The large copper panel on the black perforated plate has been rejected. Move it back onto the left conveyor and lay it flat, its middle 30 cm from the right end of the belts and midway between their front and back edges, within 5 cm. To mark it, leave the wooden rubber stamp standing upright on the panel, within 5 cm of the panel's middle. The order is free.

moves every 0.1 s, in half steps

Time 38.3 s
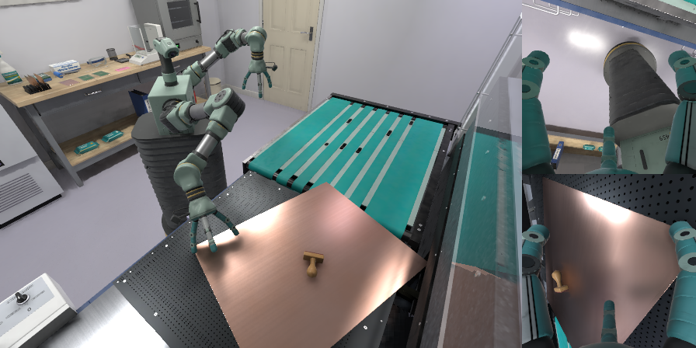C540 R461664363536569437485570570142t500418647i573539646m429541647e469589451 L495618563500600500514500401142t500582647i571459647m429459647e458573621

R509504551i489514500
R508504541506504495500i489513500
R507504530i490514500
Ri490514499
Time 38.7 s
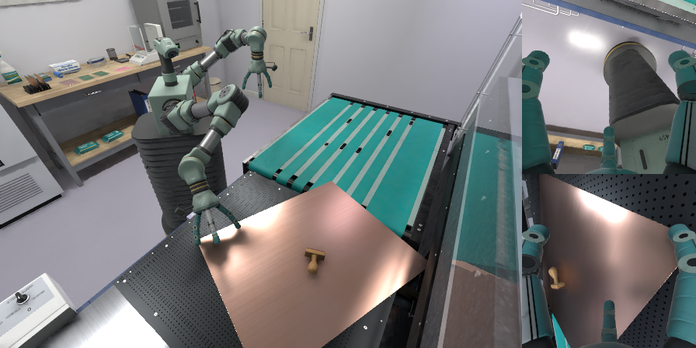C540 R462664368535570438485569570142t500418647i571540647m429541647e472588457 L495618563500600500514500401142t500582647i571459647m429459647e458573621

R503504510505502493500
hold
hold
R492502499
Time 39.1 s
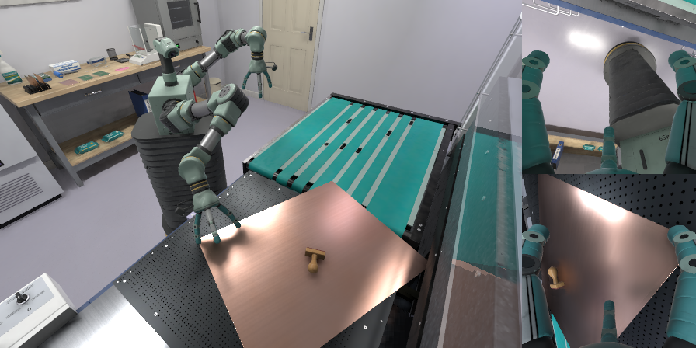C540 R462664369534571439485569571142t500418647i570541647m429541647e472587457 L495618563500600500514500401142t500582647i571459647m429459647e458573621

R486498495
R488476495i493513499e481476492
R500456502e485464509
R534442517500500496500i497511498e502464542
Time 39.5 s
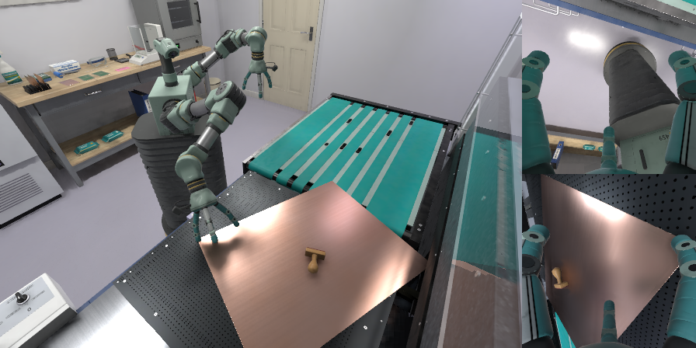C540 R461660368536571439486568572142t500418647i564553646m429541647e470584456 L495618563500600500514500401142t500582647i571459647m429459647e458573621

R567444534496496498500i500500501e524478570
R597462548492490503500i506490501e544504586
R613480552490486505500i507487501e550524592
R619494554489484507500e550536592
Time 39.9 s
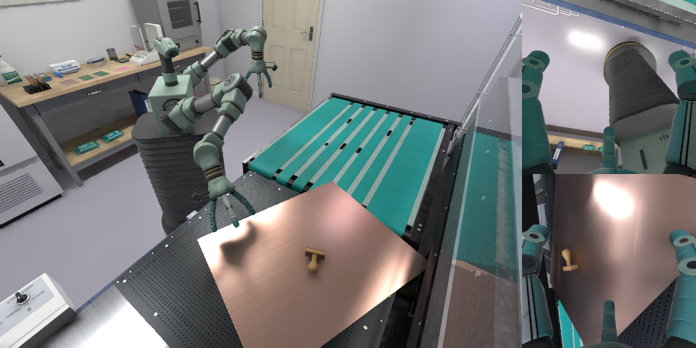C540 R478654376538569438481571568142t500418647i569544647m429541647e476583470 L495618563500600500514500401142t500582647i571459647m429459647e458573622

R621498553489484509500i503495500e546540590
R619496554487482509500e540538589
R619494556487482509500e534538583
R619494556487482507500e527538578
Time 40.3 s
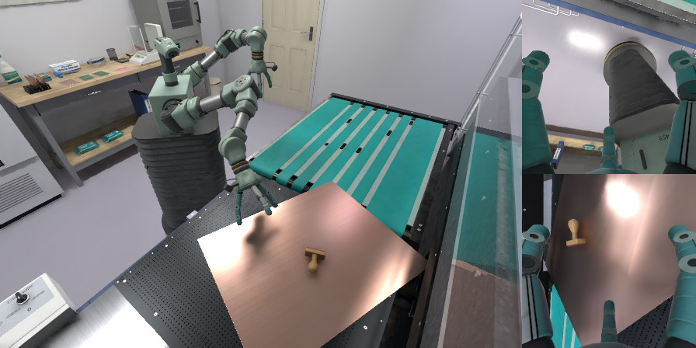C540 R500654385540567437469574559142t500418647i571541647m429541647e483589485 L495618563500600500514500401142t500582647i571459647m429459647e458573621

R619496556489484507500e522538570
R619496556489484507500e518536563
R619496556489484509500e515536555
R619494554487482509500e510530545
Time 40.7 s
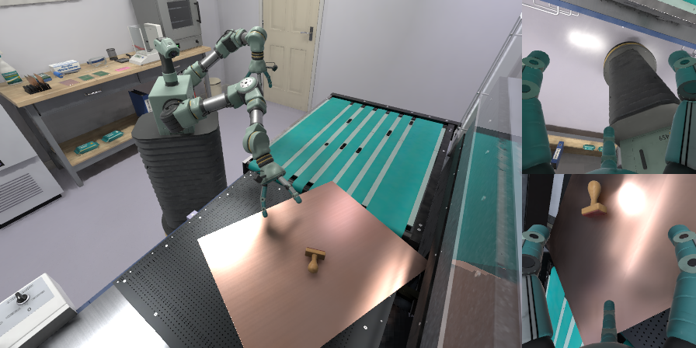C540 R522654394543565437460576551142t500418647i571541647m429541647e486595497 L495618563500600500514500401142t500582647i571459647m429459647e457573621

R619496554487482509500e509530535
R619496556489482507500e508530527
R619496556489482507500e510536521
R619494556489482507500e511544515
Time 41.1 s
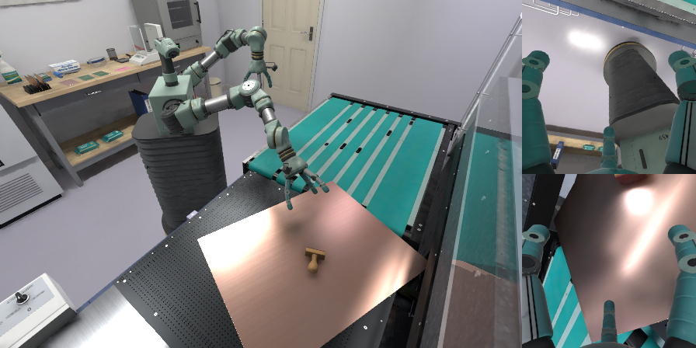C540 R544654403547562437451577540142t500418647i571541647m429541647e487599503 L495618563500600500514500401142t500582647i571459647m429459647e457573621

R619496554487484507500e515558509
R619494554489484507500
R617496554490486505500
R609502551
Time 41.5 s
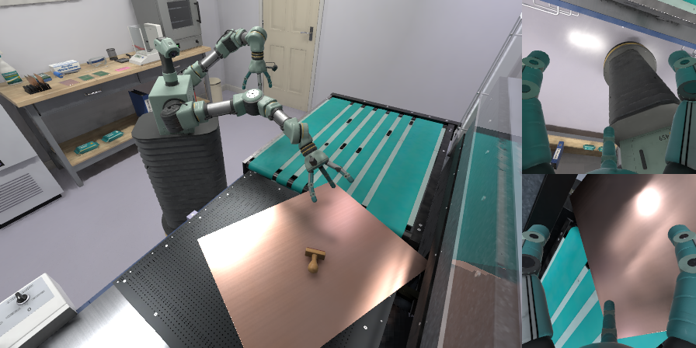C540 R565653412550560438444577530142t500418647i571541647m429541647e490609503 L495618563500600500514500401142t500582647i571459647m429459647e458573621

R596514546496496500500
R569532534
R544544524
R519544512
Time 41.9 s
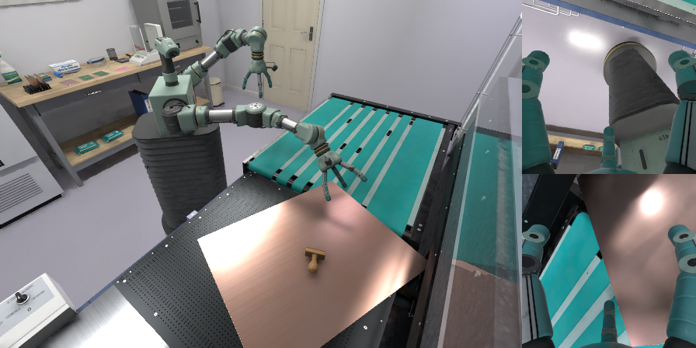C540 R578660418550560437443577529142t500418647i571541647m429541647e491622497 L495618563500600500514500401142t500582647i571459647m429459647e458573621

R507532507
R496516502
hold
R496504500m499502499
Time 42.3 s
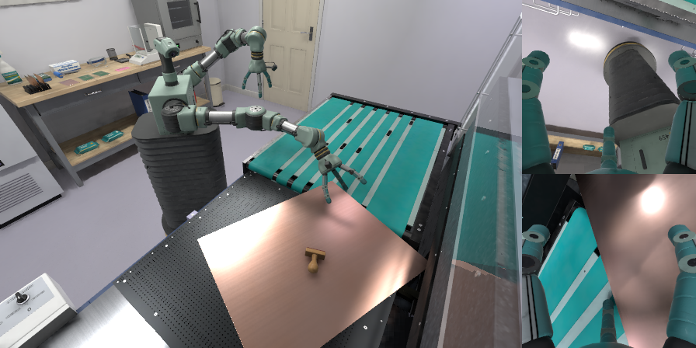C540 R579662419550560438444578529142t500418647i571541647m430539648e491625496 L494618563500600500514500401142t500582647i571459647m429459647e457573621

hold
Rm499504498
R494502499
R485500493m498505498
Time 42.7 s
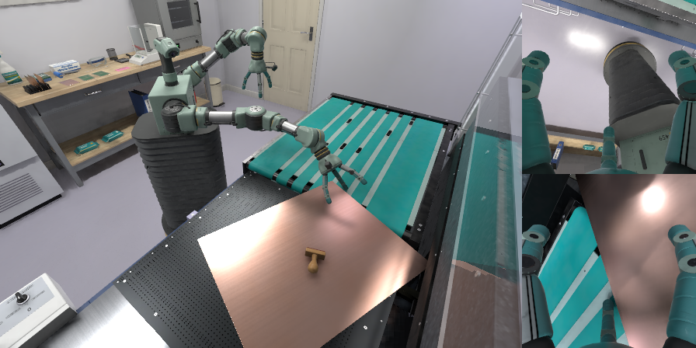C540 R579663419551560438444577530142t500418647i571541647m430538647e491625496 L495618563500600500514500401142t500582647i571459647m429459647e458573621

R475500488
R461500487500500502500m499506499
R447500493502500504500m500507499
R438500498503500506500
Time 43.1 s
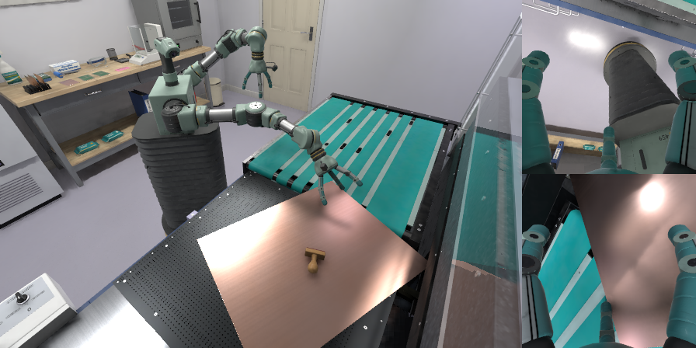C540 R574663417551561439444577531142t500418647i571541647m423538645e491622500 L495618563500600500514500401142t500582647i571459647m429459647e458573621

R436500498501500508500
R444500497501500508500m506506501
R458498498503500508500m508506502
R475488508m510505503
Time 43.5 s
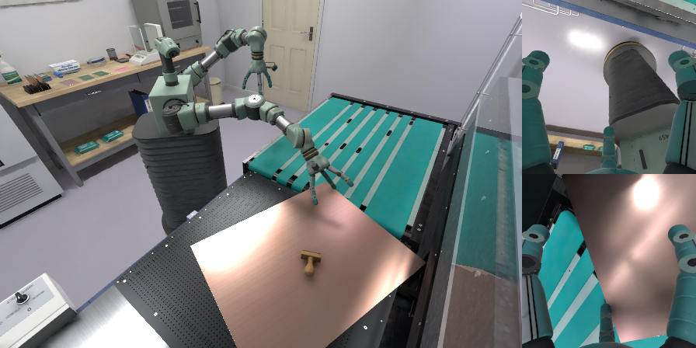C540 R566663417549564440443575533142t500418647i571541647m423539644e491616505 L495618563500600500514500401142t500582647i571459647m429459647e457573621

R486478521503498508500m511506503
R483480540m511507503e495486533
R474490548m509504502e492484545
R478506542m500498500e493492539
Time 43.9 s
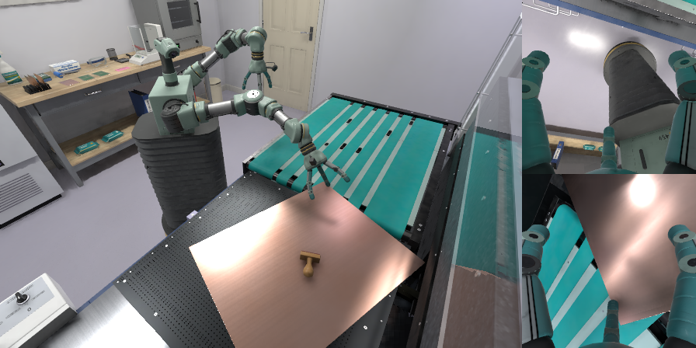C540 R563661423547566441440573533142t500418647i571541647m434546647e490612510 L495618563500600500514500401142t500582647i571459647m429459647e457573621

R484516522m496495500e498506518
R484514499m495496499
R479510490500498500500m495499498
R469506487m496502498
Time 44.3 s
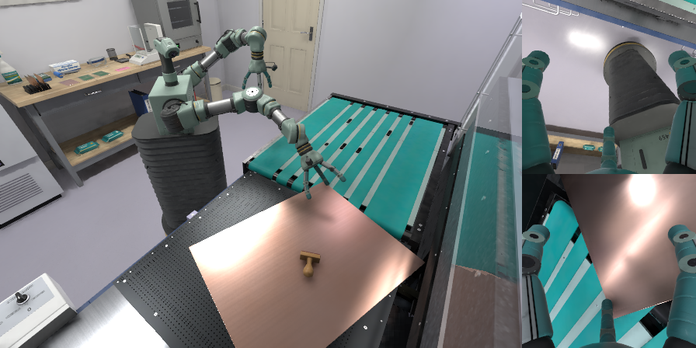C540 R561663424548565442441573533142t500418647i571541647m429536647e489611513 L495618563500600500515500401142t500582647i571459647m429459647e457573621

R459504488500496502500m497505498
R445502489500494502500m498505499
R433502488500492504500
R421502487500492504500m499506499
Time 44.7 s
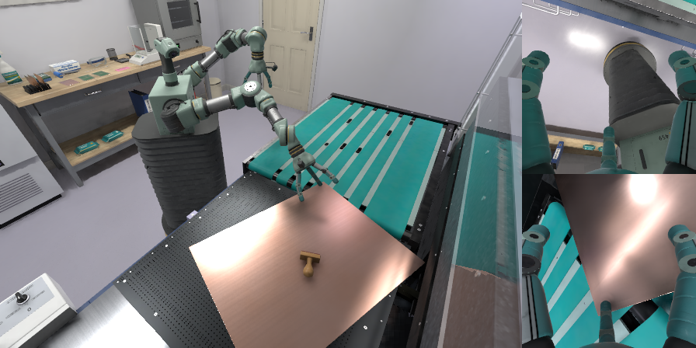C540 R552663422550566444439573532142t500418647i571541647m426536646e488604513 L495618563500600500514500401142t500582647i571459647m429459647e457573621

R414502486500492504500m501506499
R408504486500490504500
R408502484500490504500m503507500e496490504
R408498486500490502500m502503500e498490498
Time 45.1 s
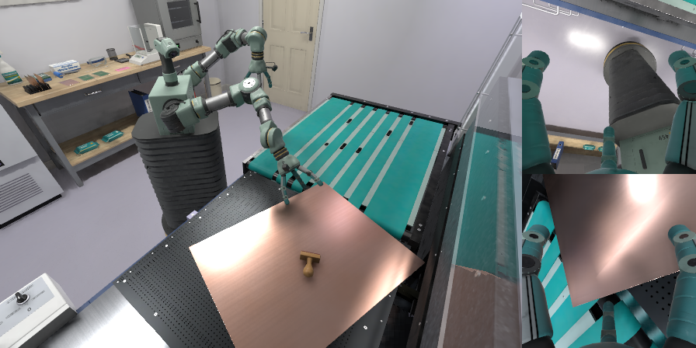C540 R537664420551568447436571529142t500418647i571541647m427542646e487601515 L495618563500600500514500401142t500582647i571459647m429459647e457573621

R410496486500490502500m502501501e497486494
R413496488500492502500m501498501e499490488
R419496489500492502500e499488486
R435496492502494502500
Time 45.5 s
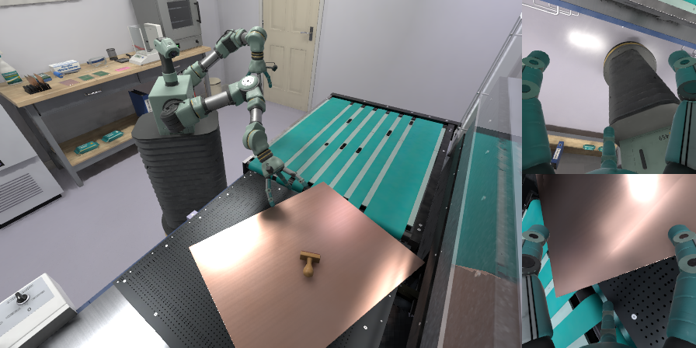C540 R522664418554568451434571526142t500418647i571541647m426539646e486598513 L495618563500600500514500401142t500582647i571459647m429459647e457573621

R449500494m502501500
R461498493500496502500m506501502
R465498493m510502503
Rm514504504
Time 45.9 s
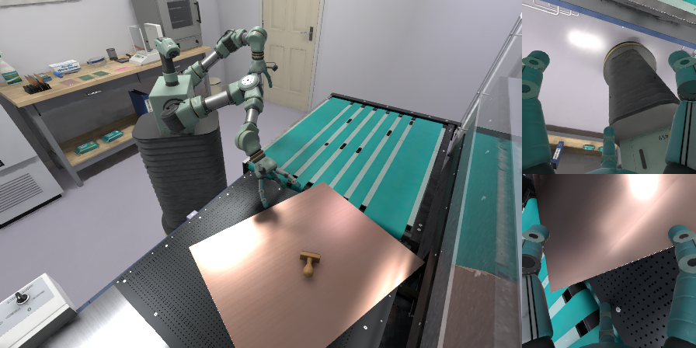C540 R516664417555569452434571526142t500418647i571541647m425538646e486597511 L495618563500600500514500401142t500582647i571459647m429459647e457573621

R486500497m512505503
hold
Rm505505501
R500502500
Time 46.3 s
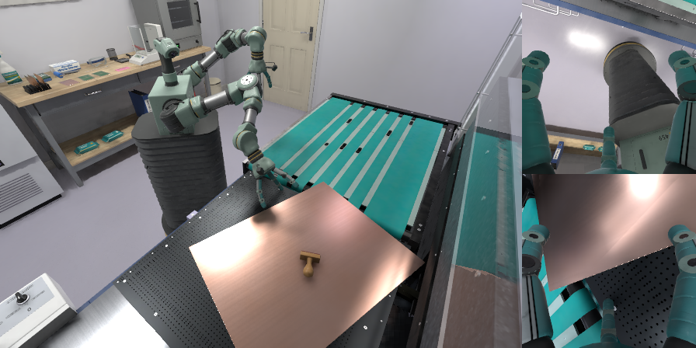C540 R515664417555569453434570526142t500418647i571541647m432538648e486596510 L495618563500600500514500401142t500582647i571459647m429459647e457573621

R500498500m503506500
R502480498m502506499
R512458499m501506499e489472507
R542448498496502500500m499504499e489474511
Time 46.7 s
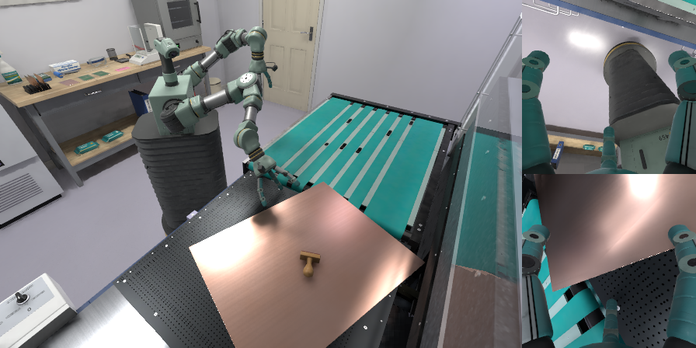C540 R517660417554569452433570525142t500418647i571541647m434544647e485594510 L495618563500600500514500401142t500582647i571459647m429459647e458573621

R574452497496506500500m496499499e493486513
R602470497496510498500m496497499e505516508
R618484495496512496500e512530499
R624494495496512496500m498498500
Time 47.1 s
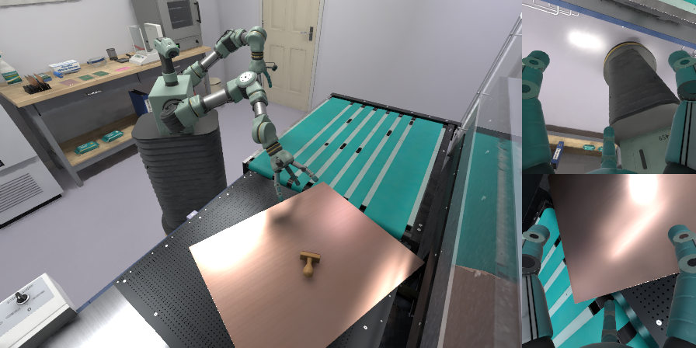C540 R535655416552568448435571528142t500418647i571541647m430541646e485594511 L495618563500600500515500401142t500582647i571459647m429459647e457573621

R624496493496512496500
R622496493495512494500
R622494493497512494500
R618494495497512494500
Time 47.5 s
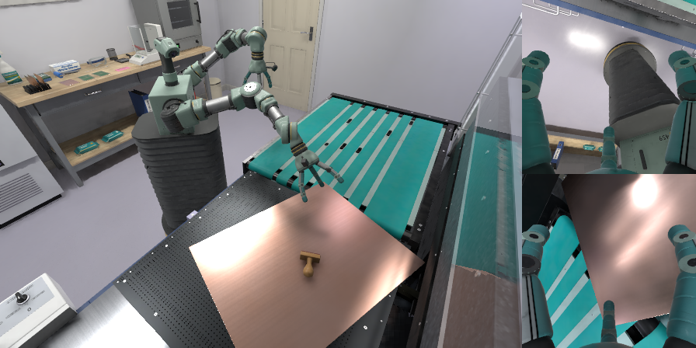C540 R557655414549566443438573531142t500418647i571541647m429541647e488603506 L495618563500600500514500401142t500582647i571459647m429459647e458573621

R612496496498512496500
R592512496498508496500
R568524494
R538534495
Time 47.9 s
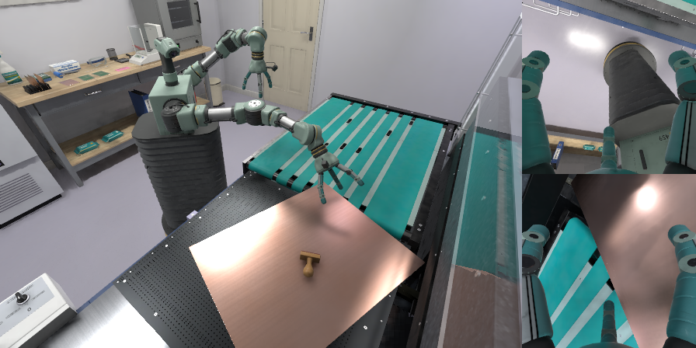C540 R573658412547565440441574533142t500418647i571541647m429541647e491617495 L495618563500600500514500401142t500582647i571459647m429459647e458573621

R514532497
R500526500
R496520502
R490510499
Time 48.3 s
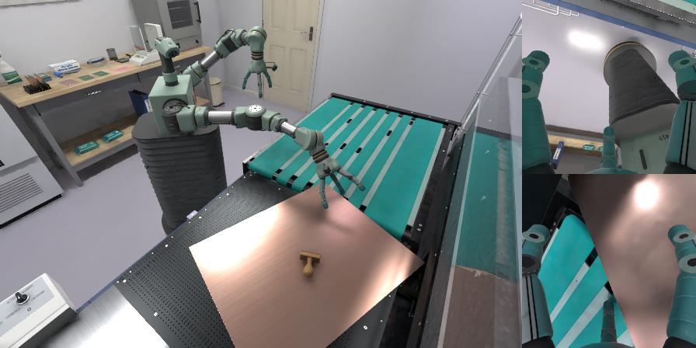C540 R575663412548564440441574532142t500418647i571541647m429540647e491622492 L495618563500600500514500401142t500582647i571459647m429459647e457573622

R483506493500498500500
R477504488
R471500487
R459500488500498502500
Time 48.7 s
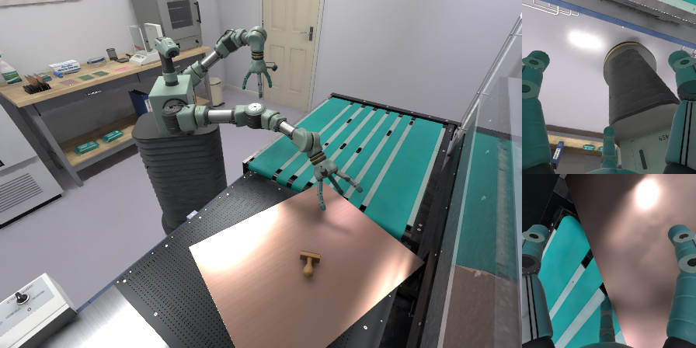C540 R571663410549564441441574533142t500418647i571541647m427536647e491620493 L495618563500600500514500401142t500582647i571459647m429459647e458573621

R445500489500496502500m502505500
R429500490500494504500m502506500
R415498490498492504500m506508501e492436523
R405498492499492506500m508509501e488428519
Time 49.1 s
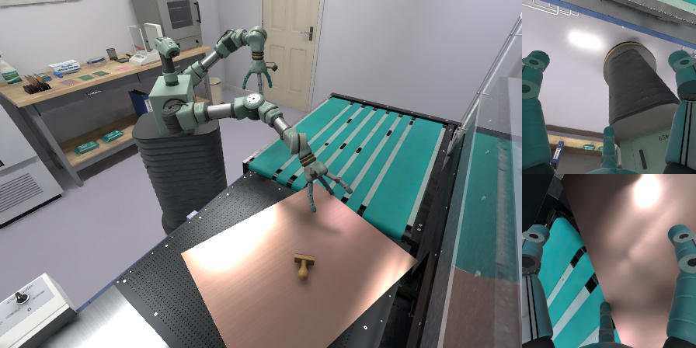C540 R561664409551565443440574532142t500418647i571541647m424537646e490612498 L495618563500600500514500401142t500582647i571459647m429459647e457573621

R403500495501492506500e485434515
R404500501501492506500m508507501
R406502506501492506500m507508500
R407502510501492506500m507508500
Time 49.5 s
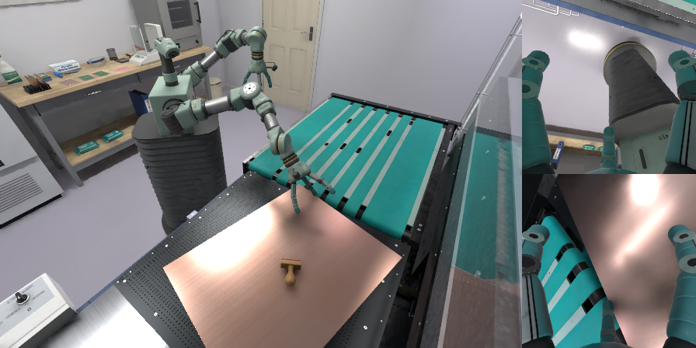C540 R545664409552567446438572530142t500418647i571541647m430539647e488601501 L495618563500600500514500401142t500582647i571459647m429459647e457573621

R407500512501492506500
R407502512500492504500m503508499e494484521
R409502512500492504500m502508499
R415502512500492504500m501508498
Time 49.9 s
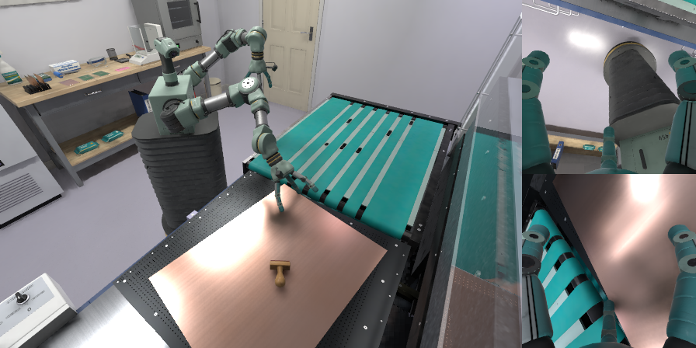C540 R531664412554568450436572529142t500418647i571541647m428541646e487597505 L495618563500600500515500401142t500582647i571459647m429459647e457573621

R422502507499494506500m502508499
R436502504m507507501
R448500501497496506500m512507503e498496500
R458500498m516506505
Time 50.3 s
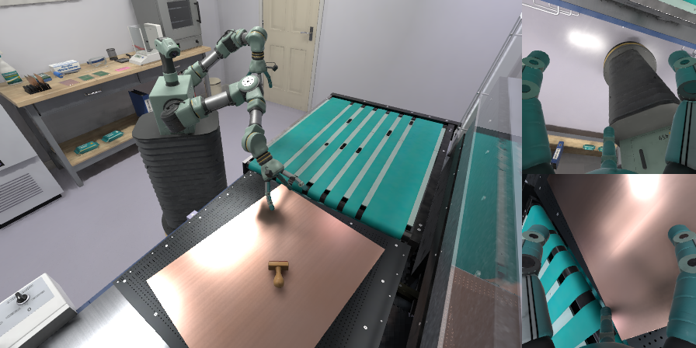C540 R523664414554568451436571529142t500418647i571541647m417542642e486596507 L495618563500600500515500401142t500582647i571459647m429459647e457573621

R461500493497494506500m519505506
R467500491m522504507
Rm527506508
R491502495m522506505
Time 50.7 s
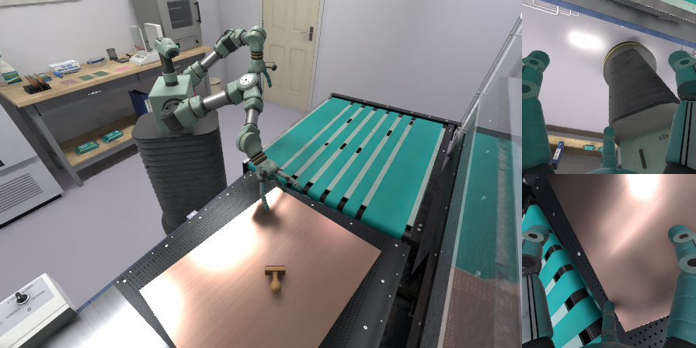C540 R518663413554569452435571528142t500418647i571541647m430541647e485594506 L494618563500600500514500401142t500582647i571459647m429459647e457573621

hold
hold
R504502504
R509496509m511504502
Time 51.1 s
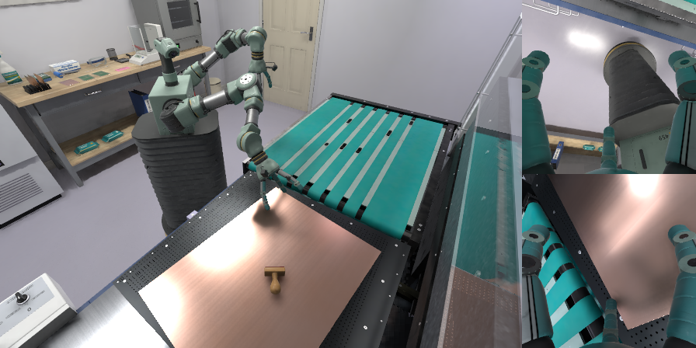C540 R519663414554570453434570528142t500418647i571541647m435543648e485594505 L495618563500600500515500401142t500582647i571459647m429459647e457573621

R509474507m509504502
R504450496m507505501e487468509
R495430464494502499500m503503500e484456481
R488426435494504497500m492497499e488462453
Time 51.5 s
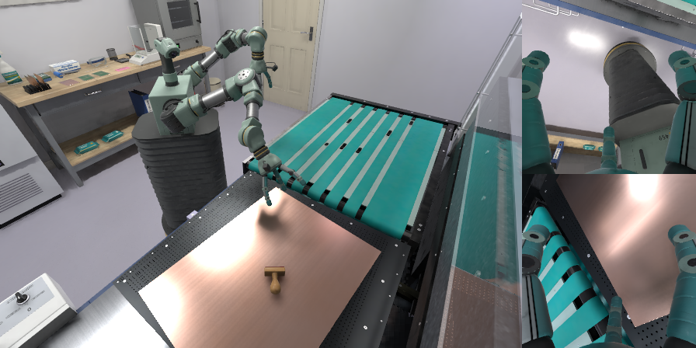C540 R520655412554569451434570526142t500418647i571541647m442548649e483589506 L495618563500600500514500401142t500582647i571459647m429459647e457573621

R484448405491506493500m488493498e498486428
R484470385491506493500m489495498e504508411
R483488377489506491500m493497498e505522399
R483490373489506491500e503530397
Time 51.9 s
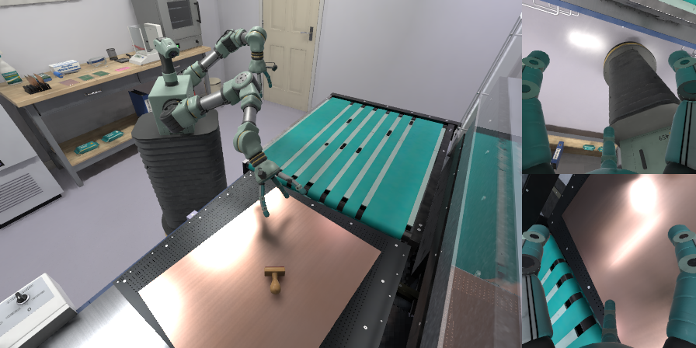C540 R518650391554564446438574525142t500418647i571541647m430542647e483588492 L495618563500600500514500401142t500582647i571459647m429459647e457573621

R483490375489506491500e499532398
R481488375491506491500e495536398
R481490375491506491500e489538397
R481492375489506491500e483542397
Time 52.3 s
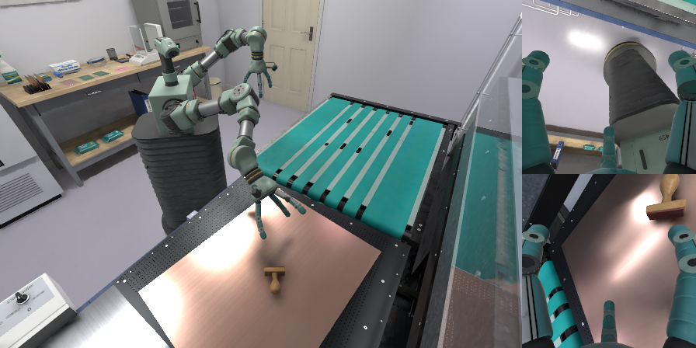C540 R515649369556558441442578523142t500418647i571541647m429541647e482593473 L495618563500600500514500401142t500582647i571459647m429459647e457573622

R483492375489506491500e475540398
R483490375489506489500e469544396
R483490375491506489500e463550395
R483490375489506489500e454554394
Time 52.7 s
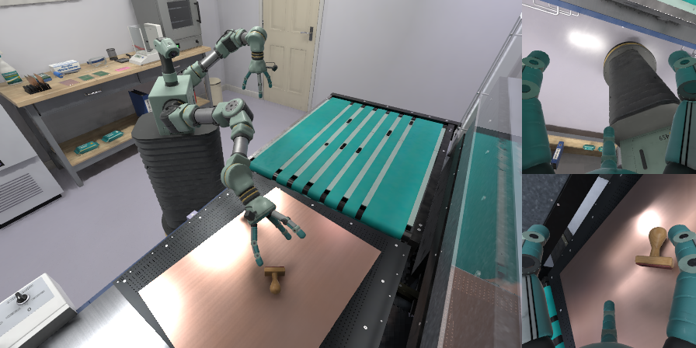C540 R513648346556552436448583520142t500418647i571541647m429541647e476599455 L495618563500600500514500401142t500582647i571459647m429459647e457573622

R481490375491506493500e442554391
R483492377491506493500e428556386
R484504389e420568389
R484520405
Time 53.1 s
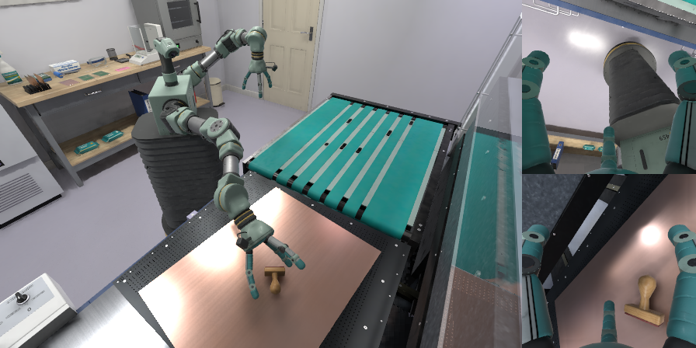C540 R510648324556547432451585519142t500418647i571541647m429541647e464609435 L495618563500600500514500401142t500582647i571459647m429459647e457573622

R485538439
R487552471
R494550497
R492540505
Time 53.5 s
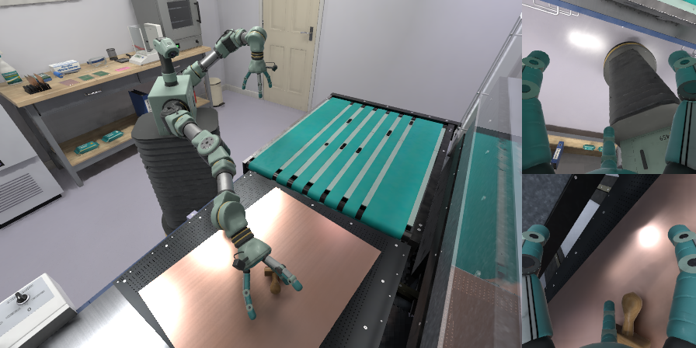C540 R508657318556547432451585518142t500418647i571541647m429541647e456619426 L495618563500600500514500401142t500582647i571459647m429459647e458573622

R478520506500508500500
R458508504502518500500
R440500507502528502500
R433498512504536502500
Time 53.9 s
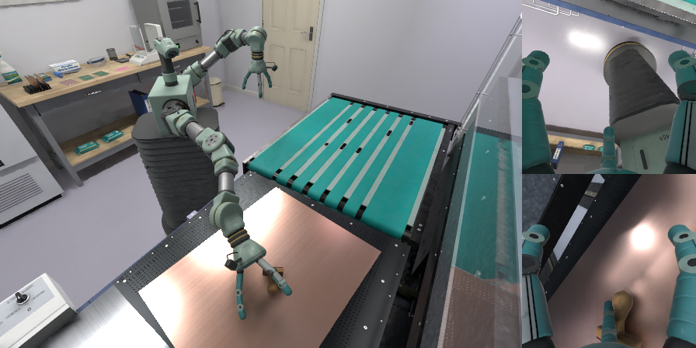C540 R501660318548548426453585524142t500418647i571541647m429541647e459618429 L495618563500600500514500401142t500582647i571459647m429459647e458573622

R429496518504542502500
R430496524504544502500e542472548
R432496530504544502500e538470547
R437498536504542504500e532468543
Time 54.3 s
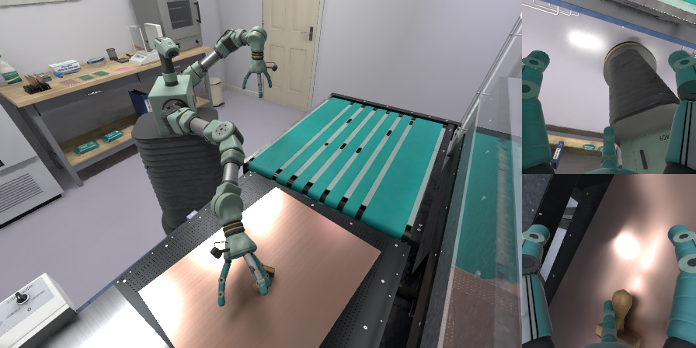C540 R489660322527550418461584538142t500418647i571541647m429541647e467613437 L495618563500600500514500401142t500582647i571459647m429459647e458573622

R447498537504536502500e526470540
R459496534502528502500e519474528
R474480522500518500500e503462516
R489460509e492458505
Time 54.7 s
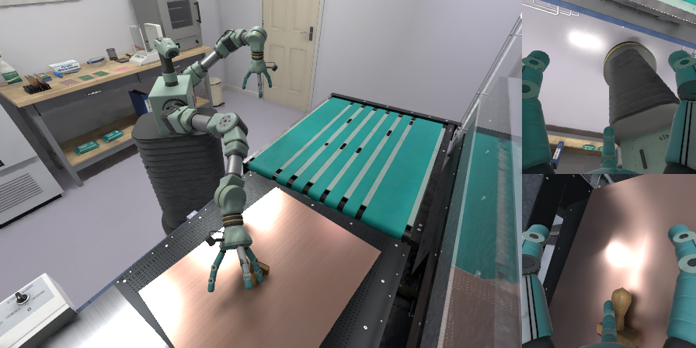C540 R483658326513551415467583545142t500418647i571541647m429541647e471608443 L495618563500600500515500401142t500582647i571459647m429459647e457573622

R494444501e486456497
R496440500
R494456503
R496474504
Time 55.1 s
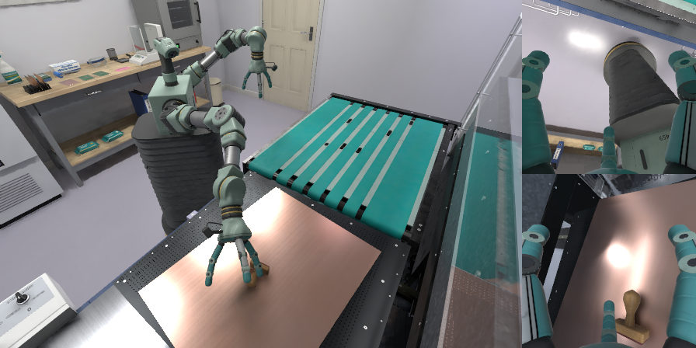C540 R483650326513551415467583545142t500418647i571541647m429541647e469600443 L495618563500600500514500401142t500582647i571459647m429459647e458573622

hold
R496496502500500500500
hold
hold
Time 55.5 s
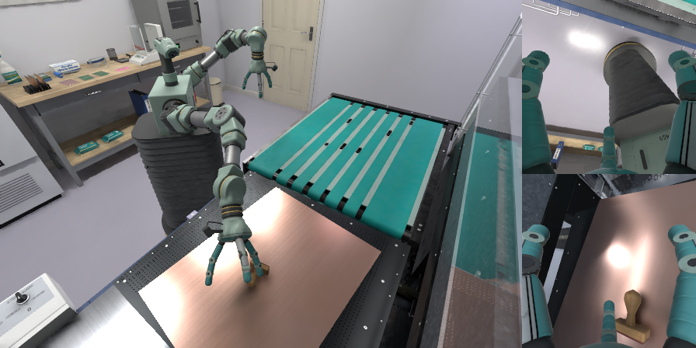C540 R483649325513551415467583545142t500418647i571541647m429541647e469600443 L495618563500600500514500401142t500582647i571459647m429459647e458573622

R479496490503498494500
R459498473507496485500e454480456
R433500452512496475500e421474429
R418500437513494469500
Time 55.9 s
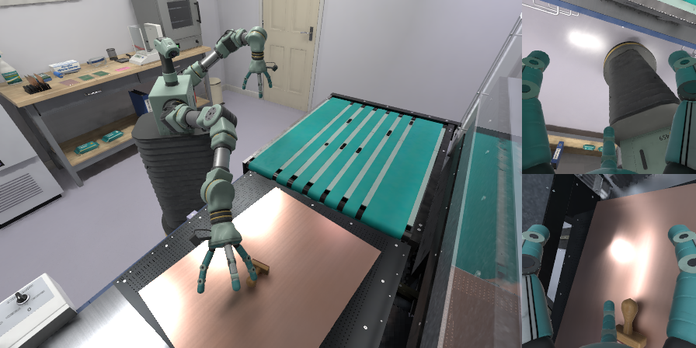C540 R476650320519553418474584548142t500418647i571541647m429541647e462597437 L495618563500600500514500401142t500582647i571459647m429459647e458573622

R405500426515492465500
R399500421515492463500
R401502423515492461500
R407508430515492465500
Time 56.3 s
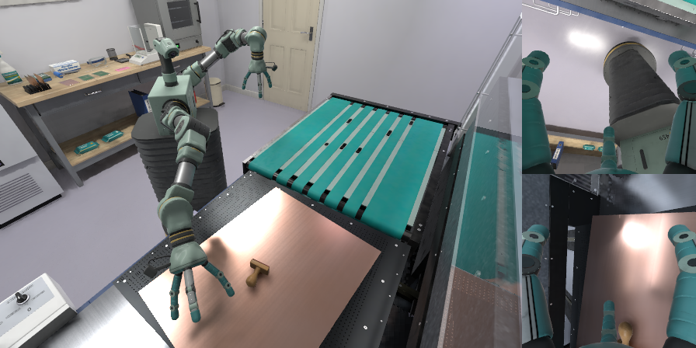C540 R460650306535555424491583556142t500418647i571541647m429541647e442599421 L495618563500600500514500401142t500582647i571459647m429459647e457573622

R431528450510494475500
R457546470
R481550488499500494500
R492542499
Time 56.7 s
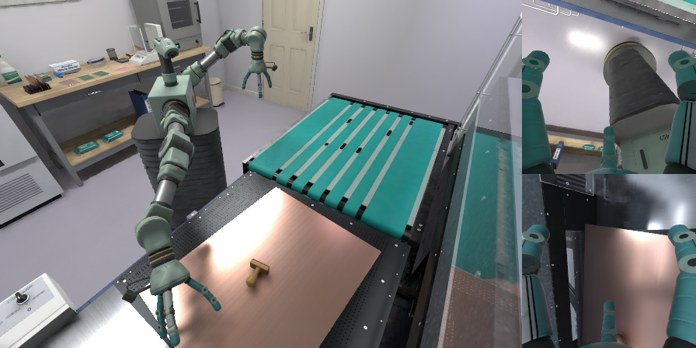C540 R453658300541554427497581558142t500418647i571541647m429541647e429610413 L495618563500600500515500401142t500582647i571459647m429459647e458573622

R496530502
R496524504500500500500
R501514508
R505508516502498500500
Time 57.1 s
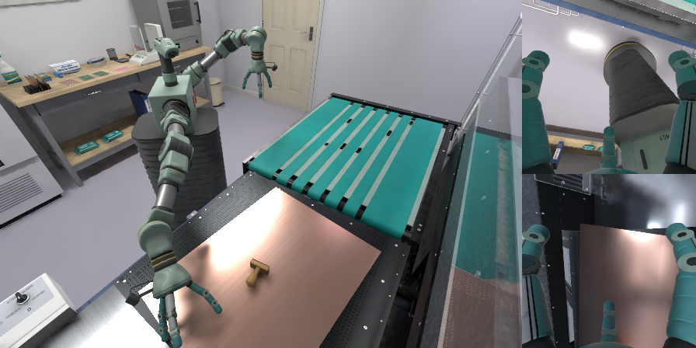C540 R453662301541554427496581558142t500418647i571537647m429541647e428612412 L495618563500600500514500401142t500582647i571459647m429459647e458573622

R510504523502498500500i500504499
R513502533504496500500i500505499
R514500545504496500500i501506499
R517500559506496499500
